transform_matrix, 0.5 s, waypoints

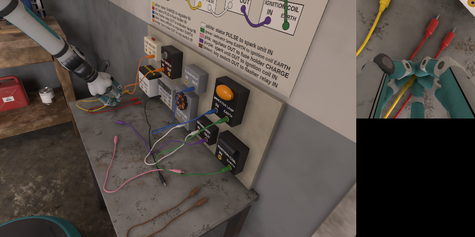R 631 46 35, 55 -10 -83, -42 -89 -18, 9, tips 0 -12 144, 9 -3 143, 5 8 143, -6 14 145, -12 -7 145. Base. Camera 216 -711 553, 59 55 -59, 71 -70 5
matrix: 0.719 -0.425 0.550 0.631 -0.451 -0.887 -0.096 0.046 0.529 -0.179 -0.829 0.035; gripper: 0.009; thumb: 0.000 -0.012 0.144; index: 0.009 -0.003 0.143; middle: 0.005 0.008 0.143; ring: -0.006 0.014 0.145; little: -0.012 -0.007 0.145
base: 0.000 0.000 0.000

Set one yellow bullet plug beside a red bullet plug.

matrix: 0.723 -0.438 0.533 0.629 -0.459 -0.882 -0.102 0.042 0.516 -0.171 -0.840 0.018; gripper: 0.000; thumb: 0.000 -0.008 0.142; index: 0.003 -0.001 0.140; middle: 0.003 0.004 0.140; ring: -0.003 0.004 0.140; little: -0.004 -0.001 0.140
